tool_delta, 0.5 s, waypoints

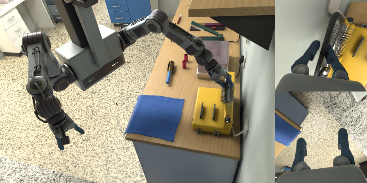R -361 617 446, 0 100 0, -74 0 -67, 72. L 297 750 745, 56 70 -43, -69 69 23, 6. Base. Camera 1044, -13 68 72, 98 18 0

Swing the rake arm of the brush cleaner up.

R500500500 L490464531501500500502 B500500500
